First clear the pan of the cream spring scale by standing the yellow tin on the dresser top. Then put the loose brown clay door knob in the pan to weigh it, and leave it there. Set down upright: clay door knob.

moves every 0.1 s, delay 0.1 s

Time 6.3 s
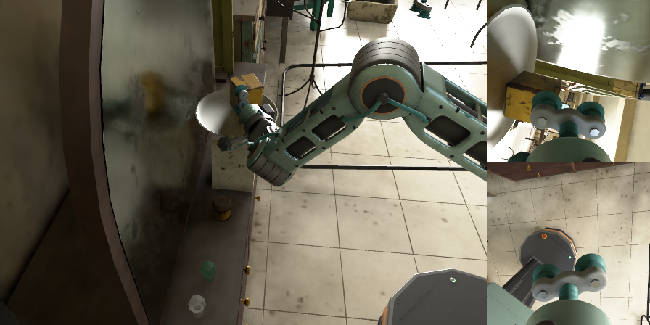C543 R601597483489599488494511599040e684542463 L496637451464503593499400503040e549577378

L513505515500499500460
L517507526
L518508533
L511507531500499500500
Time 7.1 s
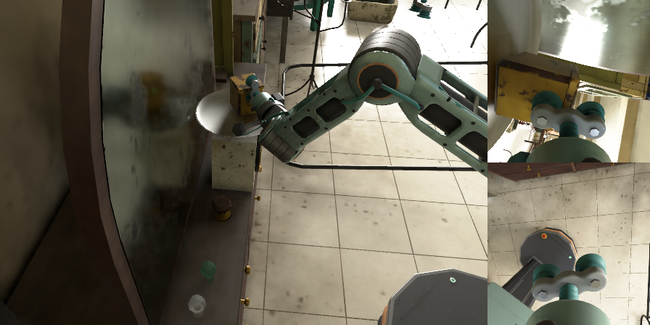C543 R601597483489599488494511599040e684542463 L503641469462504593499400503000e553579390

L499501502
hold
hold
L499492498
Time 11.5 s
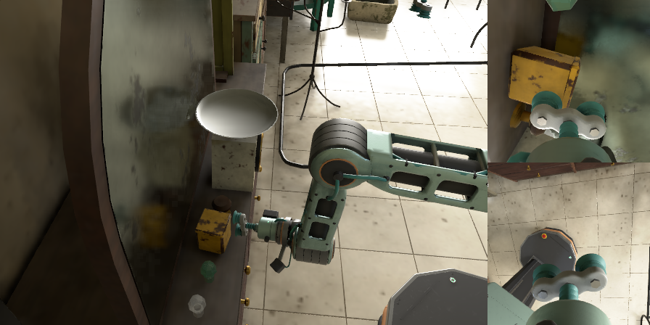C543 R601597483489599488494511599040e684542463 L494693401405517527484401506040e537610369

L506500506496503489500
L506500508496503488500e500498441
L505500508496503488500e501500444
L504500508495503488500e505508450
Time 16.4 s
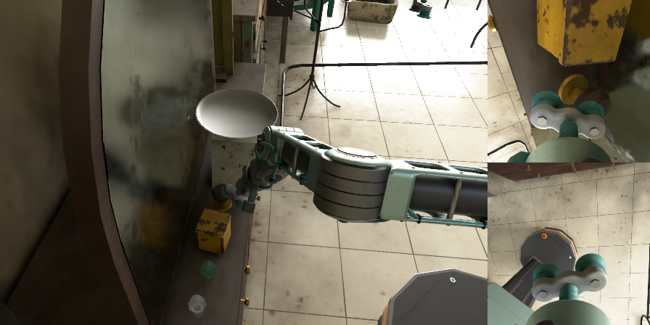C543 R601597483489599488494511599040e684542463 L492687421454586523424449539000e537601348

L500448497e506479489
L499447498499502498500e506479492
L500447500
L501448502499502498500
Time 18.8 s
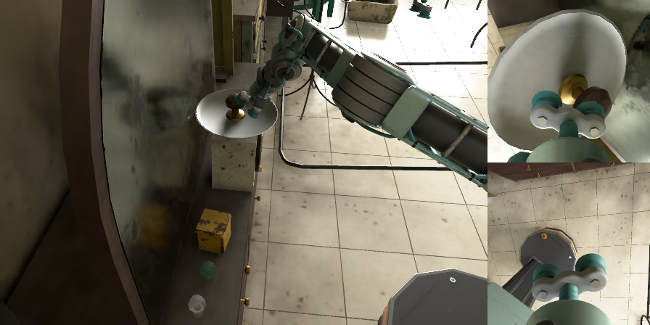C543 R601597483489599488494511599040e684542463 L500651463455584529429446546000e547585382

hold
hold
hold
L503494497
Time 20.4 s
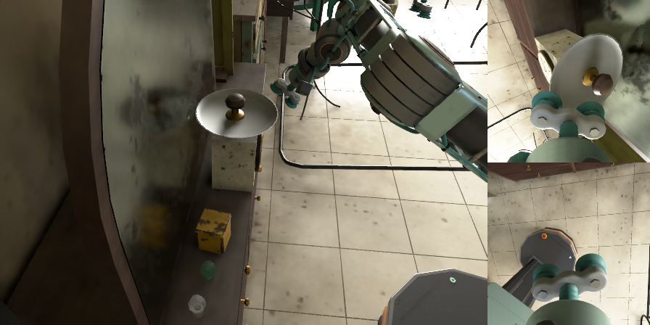C543 R601597483489599488494511599040e684542463 L521632447456585528428448546040e551569364

hold
hold
hold
hold
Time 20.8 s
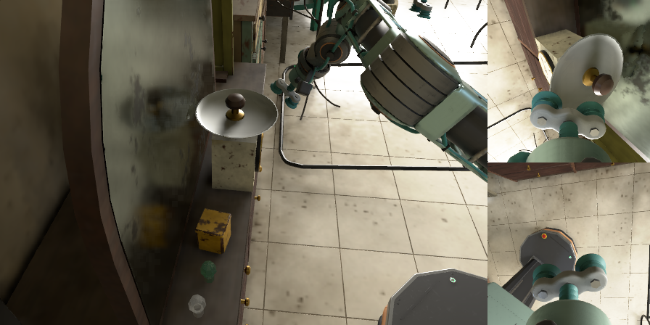C543 R601597483489599488494511599040e684542463 L521632447456585528428448546040e551569364

hold
hold
hold
hold
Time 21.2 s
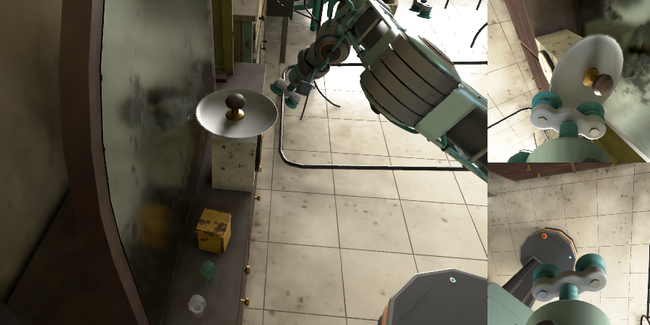C543 R601597483489599488494511599040e684542463 L521632447456585528428448546040e551569364

done
